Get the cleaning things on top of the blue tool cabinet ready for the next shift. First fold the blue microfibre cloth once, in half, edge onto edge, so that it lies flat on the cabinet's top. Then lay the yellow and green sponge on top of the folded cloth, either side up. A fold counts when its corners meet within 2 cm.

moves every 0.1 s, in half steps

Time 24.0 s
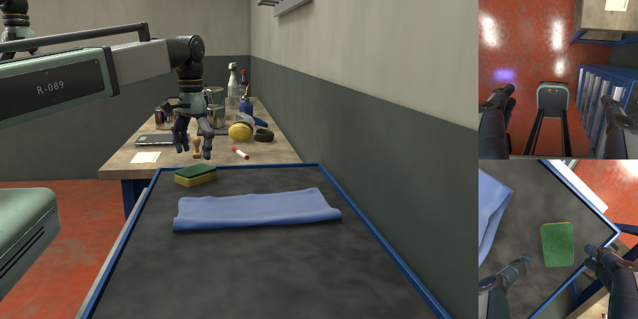C517 R475566485500600501430500572080t500451645i512548646m488548646e461508464 L363526510500600500600500505126t500575645i512426647m488426647e355474488

R500534498
R499556496498496500500
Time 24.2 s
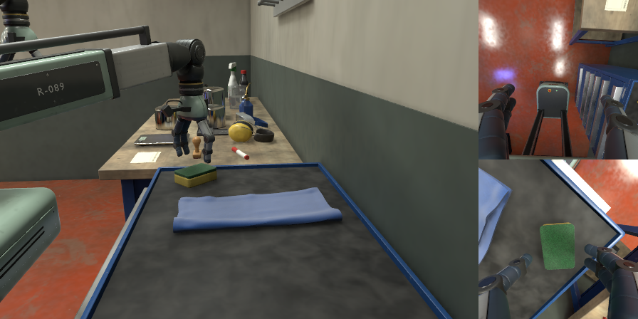C517 R475569485500600500430500571080t500451645i512548646m488548646e461510465 L363526510500600500600500505126t500575645i512426647m488426647e355474488

R499566496
R500560498
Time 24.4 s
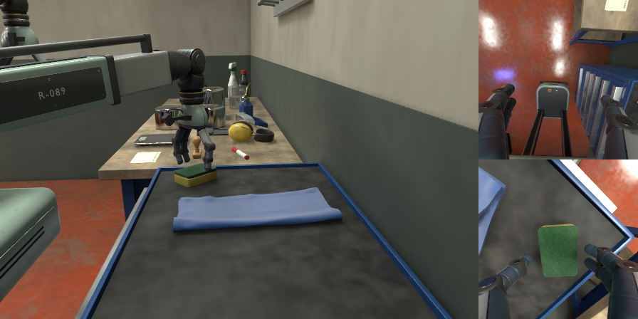C517 R475575485500600499429500571080t500451645i512548646m488548646e461514465 L363526510500600500600500505126t500575645i512426647m488426647e355474488

R500546498
R500528500
